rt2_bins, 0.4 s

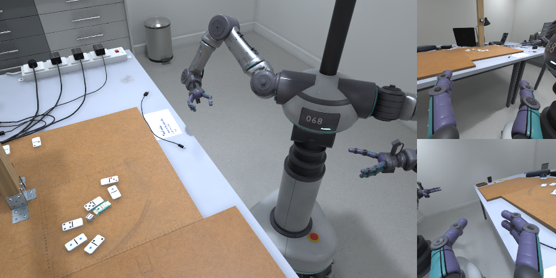R 96 -379 102, 85 53 -7, 52 -85 -12, 45, tips 0 -32 97, 8 25 97, -8 25 97. L 240 114 118, 27 -96 -7, -96 -26 -9, 83, tips 0 50 96, 8 -49 97, -8 -49 97. Camera 967 -63 726, -73 -24 -64, -31 95 -1

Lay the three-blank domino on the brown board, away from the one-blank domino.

0 132 112 120 126 134 123 152 128 134 126 128 122 126 128 122 126 128 128 128 128 128 128 0 128 128 128 128 128 128 128 128 128
